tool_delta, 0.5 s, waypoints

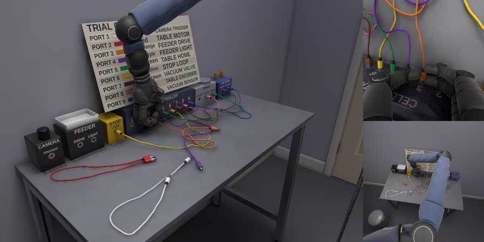R -109 462 1021, 16 97 19, -60 24 -76, 4, tips 0 -15 159, 15 9 160, -15 13 161. Camera 505, 0 41 91, 100 0 0

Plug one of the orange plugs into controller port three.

R502500497500500500519t500492499i500512500m500509499
